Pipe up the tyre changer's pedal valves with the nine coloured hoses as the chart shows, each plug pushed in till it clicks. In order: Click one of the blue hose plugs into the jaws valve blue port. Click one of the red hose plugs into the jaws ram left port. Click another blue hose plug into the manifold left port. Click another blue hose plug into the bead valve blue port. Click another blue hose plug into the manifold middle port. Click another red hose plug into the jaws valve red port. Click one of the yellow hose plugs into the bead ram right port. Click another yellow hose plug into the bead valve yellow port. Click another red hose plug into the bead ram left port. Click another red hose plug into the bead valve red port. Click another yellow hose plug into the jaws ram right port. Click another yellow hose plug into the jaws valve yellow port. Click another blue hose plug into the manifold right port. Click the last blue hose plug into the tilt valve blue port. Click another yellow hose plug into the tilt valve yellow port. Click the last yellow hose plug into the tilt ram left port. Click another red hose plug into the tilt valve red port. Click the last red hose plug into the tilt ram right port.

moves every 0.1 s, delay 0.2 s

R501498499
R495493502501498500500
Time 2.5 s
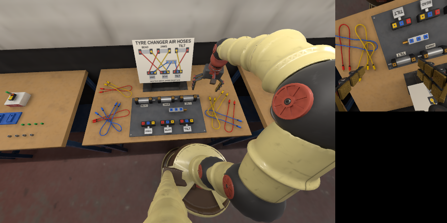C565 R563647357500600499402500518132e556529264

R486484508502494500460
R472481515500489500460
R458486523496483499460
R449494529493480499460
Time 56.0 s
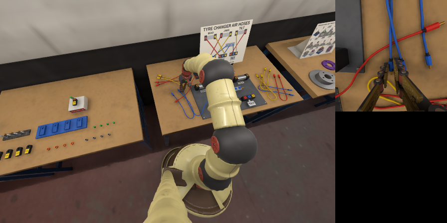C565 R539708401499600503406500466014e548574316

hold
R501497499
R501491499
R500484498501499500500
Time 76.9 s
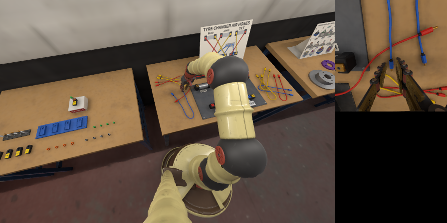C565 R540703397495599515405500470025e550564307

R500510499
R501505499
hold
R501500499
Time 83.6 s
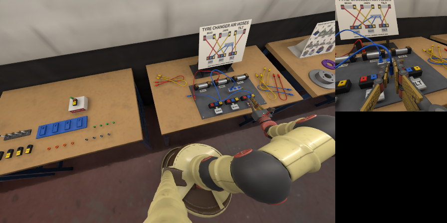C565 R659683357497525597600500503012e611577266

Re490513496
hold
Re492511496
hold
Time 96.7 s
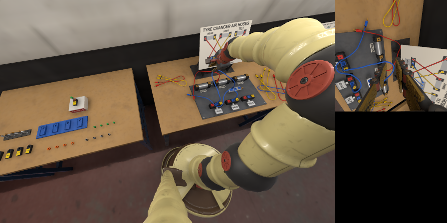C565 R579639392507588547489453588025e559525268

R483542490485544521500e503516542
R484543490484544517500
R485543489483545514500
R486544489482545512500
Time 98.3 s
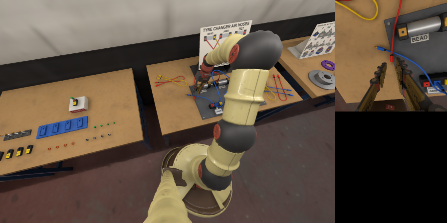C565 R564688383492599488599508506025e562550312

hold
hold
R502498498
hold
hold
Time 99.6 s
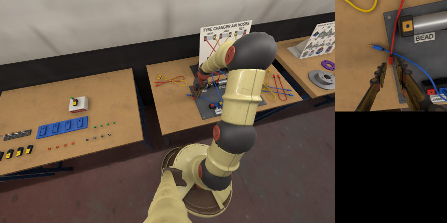C565 R563700378499600495599502513025e560551313

R501510499
R501504498
hold
hold
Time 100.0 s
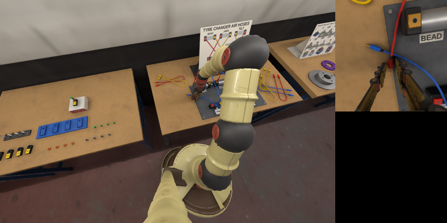C565 R563708377500600497599500514024e559555315

R500499499500500500475
hold
hold
hold
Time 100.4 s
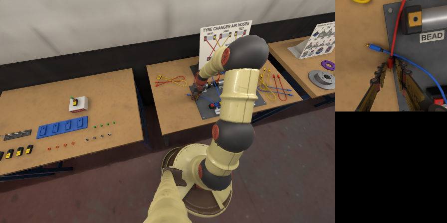C565 R563708377500600497599500514025e559555316

hold
hold
hold
hold
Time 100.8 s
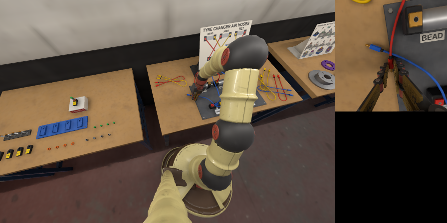C565 R563708377500600497599500514013e559555316

hold
hold
R497491501500499500500
R491484503500498500500
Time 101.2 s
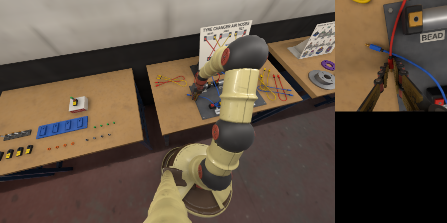C565 R563708377500600497599500514012e559555316

R481483508500496500500
R473489511500494500500
R467495515500492500500
R464498517500492500500
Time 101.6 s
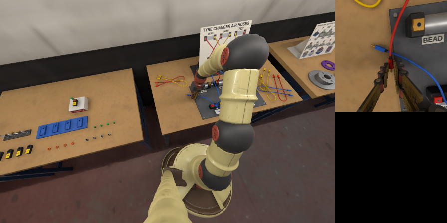C565 R559704379500600497599500517012e557553315

R462499517500492501500
R463499516501492501500
R466503514501492501500
R471507512501493501500
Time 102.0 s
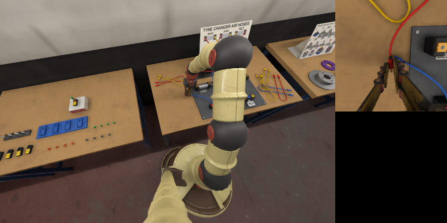C565 R545703386502600496596500527012e549556317

R478511509500495501500
R486513506500497501514
R494509502501498500513
R499503499501499500500
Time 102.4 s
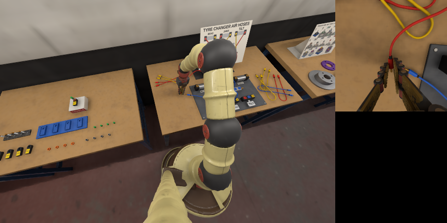C565 R533707391501600497593500536012e543561321

hold
hold
hold
hold
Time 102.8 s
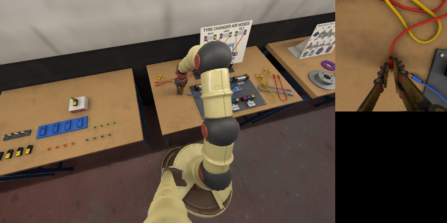C565 R531709392502600497593500538014e542563323

hold
R501497499
R501491499
R501483499
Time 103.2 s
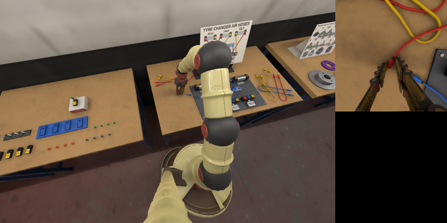C565 R531709392501600497593500538025e542563323

R501474499
R501471499
R501479499
hold
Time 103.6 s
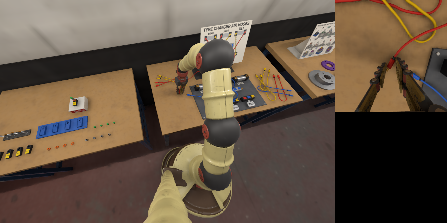C565 R531704392501600497593500538025e542560320

hold
hold
hold
hold
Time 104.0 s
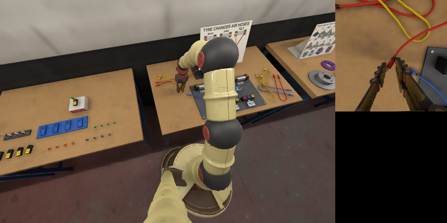C565 R531699392501600497593500538025e543557318

hold
hold
hold
R503484498502494501500
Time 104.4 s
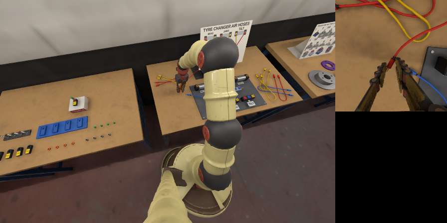C565 R531699392501600497593500538025e543557318

R506471498503486502500
R508464498504474502500
R509471496503464502500
R509478497503458501500
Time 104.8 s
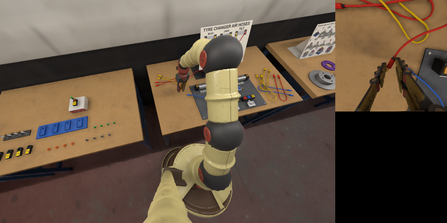C566 R532694391500600499589500546025e544553314

R510483498503456501500
R511487497503456500500
R511489497503455500500
R512492496503455500500
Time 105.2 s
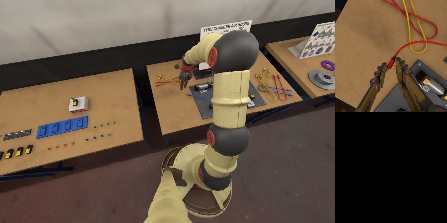C565 R536685391498600503553498585025e547548309

R512494497503455500500
R513496496503455500500
R513497496503455499500
R513496496504455499500
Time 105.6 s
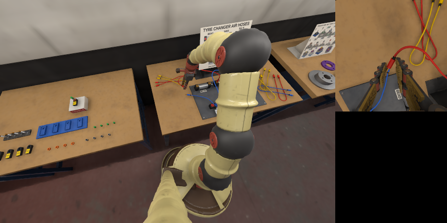C565 R539683390495600505501495600025e550545306

R513495497504455499500
R513495497505455499500
R514496496505456499500
R514494496506456499500
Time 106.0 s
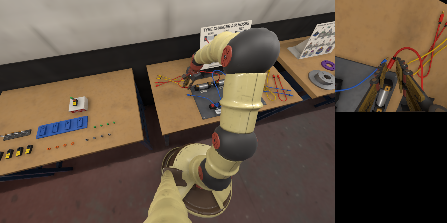C565 R545682389492599506436490576025e553544304

R513491496506455498500
R512489497507455498500
R511490496507456498500
R511490497507456497500
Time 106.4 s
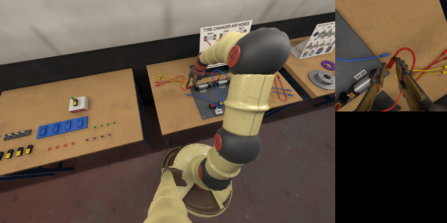C565 R550680388489599508404487524025e556543302

R512491496508456497500
R511494497508456497500
R510498497507456497500
R509505497506456496500
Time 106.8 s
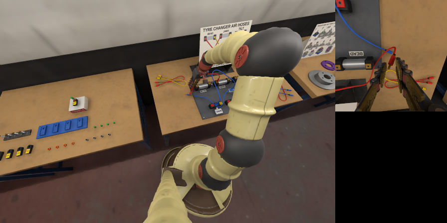C565 R553677388487599510405490470025e558541299

R507511498506458497500
R505519498504464498500
R504524498502472498500
R503527498500482499500
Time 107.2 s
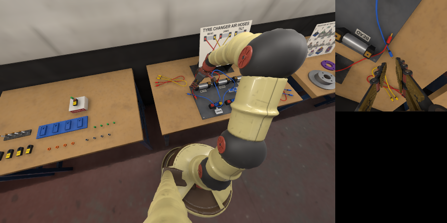C565 R557678387484598510445500416025e561542300

R502524498498490500500
R501514498
R501504498500499500500
Re500500508
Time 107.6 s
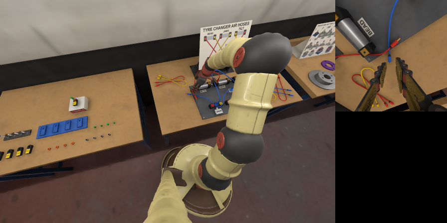C565 R558689387482598506471500404025e562548307

hold
R501499499500500500500
hold
R500506501500500500496
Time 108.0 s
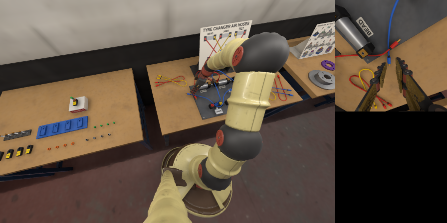C565 R558690386482598505472500404025e562548308

R498518503500501498500
R496529504499501497500
R495533506499501497506
R497529505
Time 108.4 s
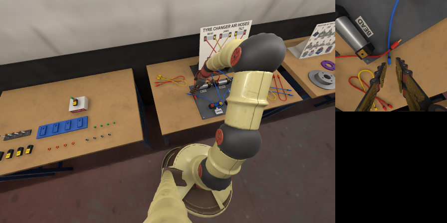C565 R558692387483598505472500404025e562550310

R498523501
R500516499
R500511498
R501508498
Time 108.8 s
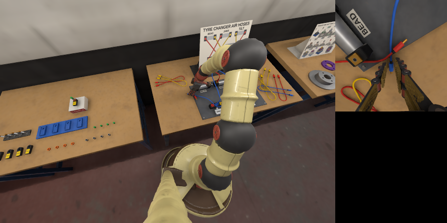C565 R556706389486599503471499404021e561558317

R501503499500500499500
hold
hold
hold
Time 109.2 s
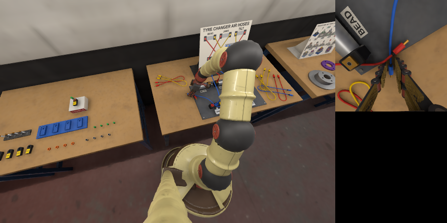C565 R556710389487599504471500404021e561560320

hold
R501500499501500501479
hold
hold
hold
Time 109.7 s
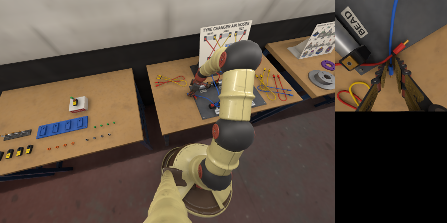C565 R556710389487599503471499404021e561560320

hold
hold
hold
hold
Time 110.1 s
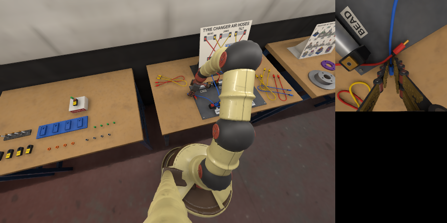C565 R556710389486599504471500404013e561560320

hold
R501496499
R501492499
R501484499
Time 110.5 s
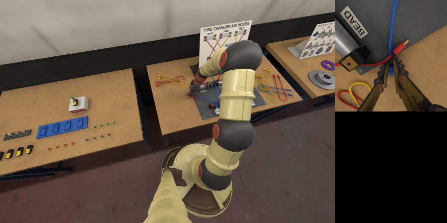C565 R556710389486599504471500404012e561560320

R501477498
R501470498
R501466499
R502466499
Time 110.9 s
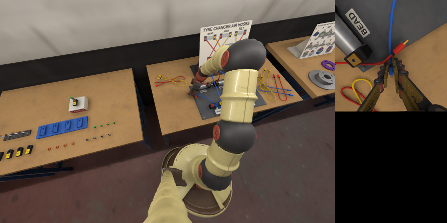C565 R556706389486599504471500404012e561557316

R502469499
R502481498
R501491499
hold
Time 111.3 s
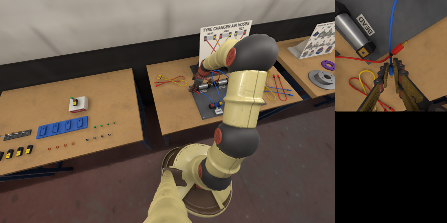C565 R557693389486599504471500404012e560551310

hold
hold
hold
R504481494503499498500
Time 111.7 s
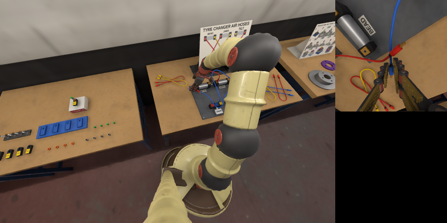C565 R557691389486599504471500404012e560550310

R507464489507496495500
R514448478514490490500
R520445467517485486500
R524444461520482483500
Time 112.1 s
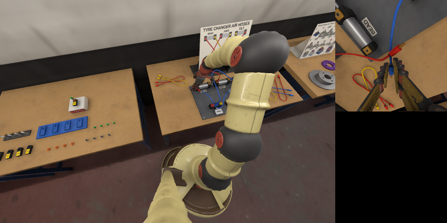C566 R557687387488599506472503404012e560545302

R527447459521480481500
R528450459522479481500
R530451460522480481500e495479417
R534458464520482481500
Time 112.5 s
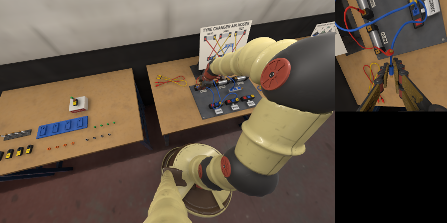C565 R567664374505594535501535406012e557529272

R539467470518485483500
R546479476515488484500e492507459
R559490483513491485500
R571499488510494486500
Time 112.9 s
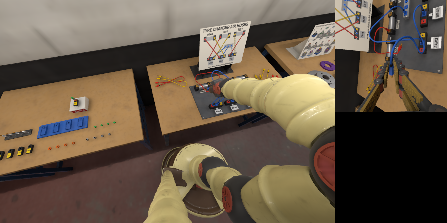C565 R579648361514577562534555424012e555524243

R578503491509495487500
R579507494508494488500
R577510497508492490500
R574512504509489491500
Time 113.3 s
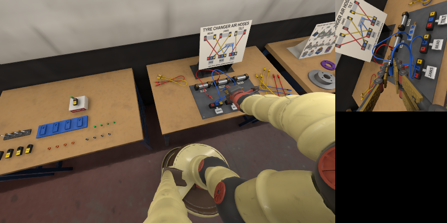C565 R604646356518563575553558438012e556525243

R567516516510485493500
R559520527511482493500
R551522534512479494500
R543521535513478493500
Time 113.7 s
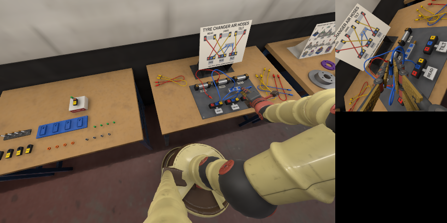C565 R632651358511552585569558456012e577531259

R538520534514478493500
R535518533514478491500
R534518532514477490500
R532517531514477489500
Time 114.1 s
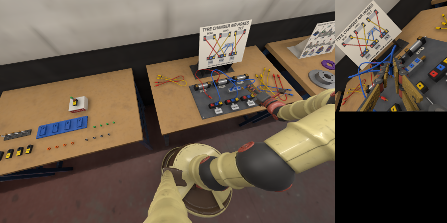C565 R649660372487537592582556489012e607549274

R530518529514478488500
R529516528514479487500
R526516526513480486500
R523516524511481485500
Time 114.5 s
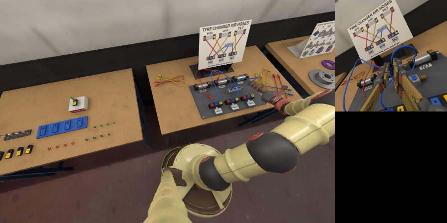C565 R662667384461524589587542527012e628573285

R520517523511483485500
R517521524510484485500
R511527523510486485500
R503528520507490489500
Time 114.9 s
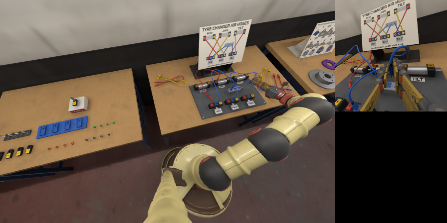C565 R672674394441520578581519556012e640599293

R497525514505494493500
R496513507
hold
hold
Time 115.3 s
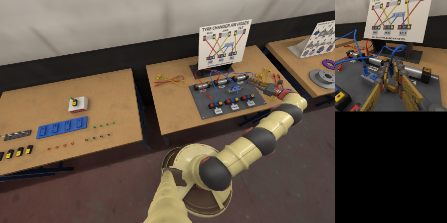C565 R674686402432523570572501570012e643623299

R498498499
hold
hold
hold
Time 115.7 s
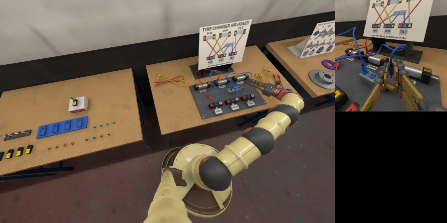C565 R675687403432523570572499570012e643625300

R497497499
R496497499
hold
R498498499
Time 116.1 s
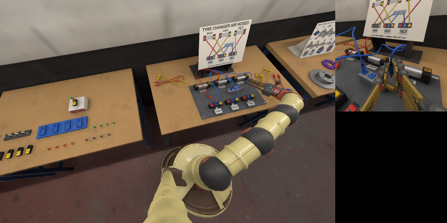C565 R674687403432523570572500570012e643625300

hold
hold
hold
R484498489501500499500
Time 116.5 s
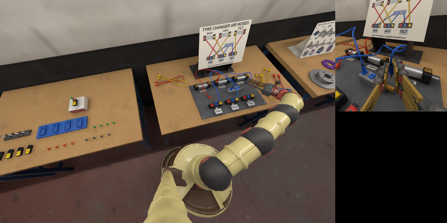C565 R674687403432523570572500570012e643625300

R470498478502500498500
R464498474
R467501476
R475506487
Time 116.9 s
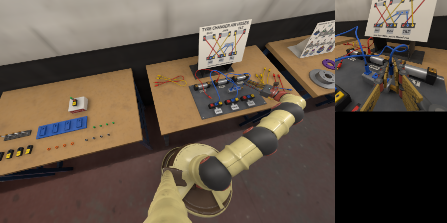C565 R670688401432522570572499570012e641616299

R482508498
R487507506
R489504508
R492501505
